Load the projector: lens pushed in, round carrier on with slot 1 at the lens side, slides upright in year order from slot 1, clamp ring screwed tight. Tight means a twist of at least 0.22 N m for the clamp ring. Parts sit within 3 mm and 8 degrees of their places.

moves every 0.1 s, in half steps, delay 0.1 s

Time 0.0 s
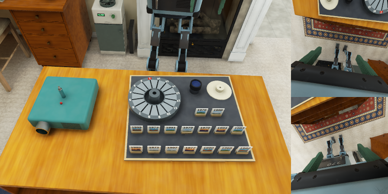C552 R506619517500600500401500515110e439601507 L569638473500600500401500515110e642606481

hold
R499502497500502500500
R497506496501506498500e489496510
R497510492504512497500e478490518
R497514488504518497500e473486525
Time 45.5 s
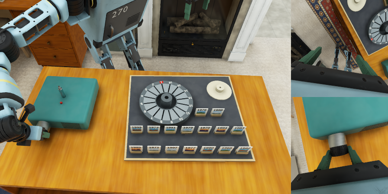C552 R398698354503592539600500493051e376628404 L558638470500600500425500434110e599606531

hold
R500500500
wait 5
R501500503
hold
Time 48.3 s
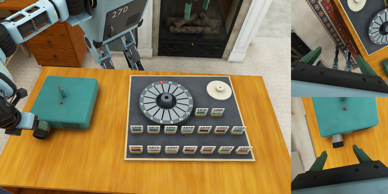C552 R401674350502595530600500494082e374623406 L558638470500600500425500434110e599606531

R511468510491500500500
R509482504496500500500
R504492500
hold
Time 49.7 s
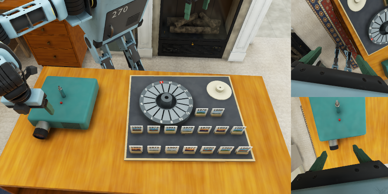C552 R410662359500599515600500500082e366621412 L558638470500600500425500434110e599606531

R537466538489492499500
R526476528494494499500
R515484516496496500500
R506492505
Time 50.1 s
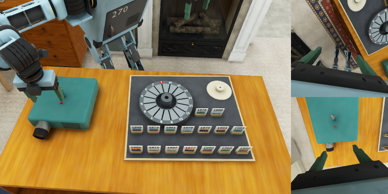C552 R418655367499600506600500506082e364620415 L558638470500600500425500434110e599606531

hold
hold
hold
R506502505500498500500
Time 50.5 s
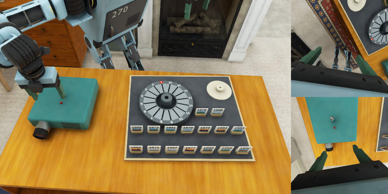C552 R419654368499600505600501507082e364620415 L558638470500600500425500434110e599606531

R514504511500494500500
R529504518500488500500
R541504526501482498500
R550506535501476498500
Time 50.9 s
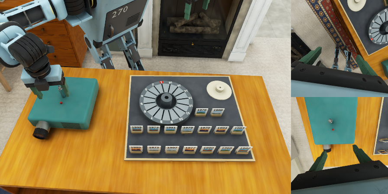C552 R423655371499600505599500513082e365620414 L558638470500600500425500434110e599606531

R556506540500472500500
R554506539500474500500
R546506533500480500500
R533506525501486498500
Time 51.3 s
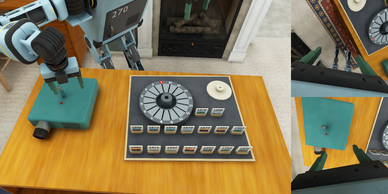C552 R435656379498600505595500531082e368620410 L559638470500600500425500434110e599606531

R519504516501490498500
R509502509
hold
hold
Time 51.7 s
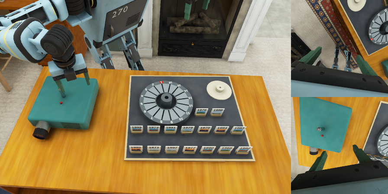C552 R438657382498600505593500537082e370621408 L558638470500600500425500434110e599606531

hold
R509502500
R521502501500498500503
R542504505500496500500
R558506508498496499496e540496468
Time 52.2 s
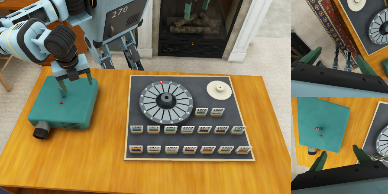C552 R441657382498600505592500538085e372621407 L558638470500600500425500434110e599606531

R575510510498494499500
R585512512498492499500
R589516514500492500500
R588512516498494499496e574500462
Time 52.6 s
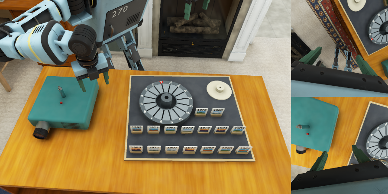C552 R458660385499600504591500543078e383621399 L558638470500600500425500434110e599606531

R589510518498494499500
R592508517498492499500
R592510516499492497500
R591510513499494497495
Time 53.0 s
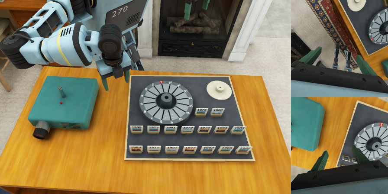C552 R478662389498600503588500547074e401622391 L558638470500600500425500434110e599606531

R592512511498494499500e586498482
R594514507498494499500
R590516506498494499500
R586516506
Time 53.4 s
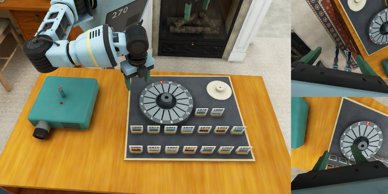C552 R498665391499600502586500551069e420622388 L559638470500600500425500434110e599607531

R585524508499498497500
R582528509
R575530510
R565526509
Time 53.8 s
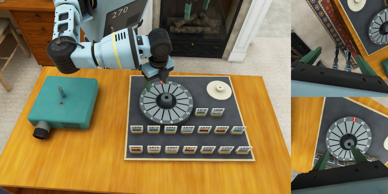C552 R516670393500600502585499552069e437624388 L558638470500600500425500434110e599607531

R544518506
R524512505
R512506503
R504502502500500500500
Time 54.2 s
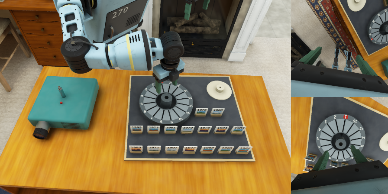C552 R524674394500600502585499552069e447626390 L558638470500600500425500434110e599607531

hold
hold
R500506500500500500503
R500516500
R500532500498500499495
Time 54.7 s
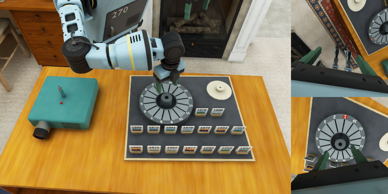C552 R524674394500600502585499552072e448626390 L558638470500600500425500434110e599607531

R503544499498500499494
R504552500
R504554500497500501500
R504550502
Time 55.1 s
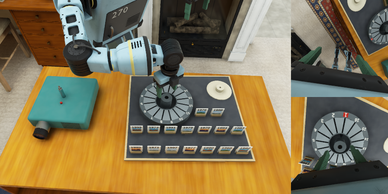C552 R525683394500600501585500552066e448631391 L558638470500600500425500434110e599607531

R501546503
R499534502
R498522499
R501510498
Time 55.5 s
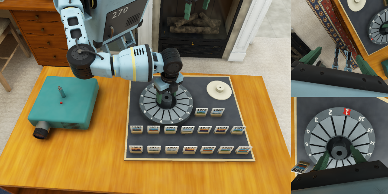C552 R525693395499600500585501552066e448635392 L558638470500600500425500434110e599607531

R500504500
hold
hold
R501502498500500500496
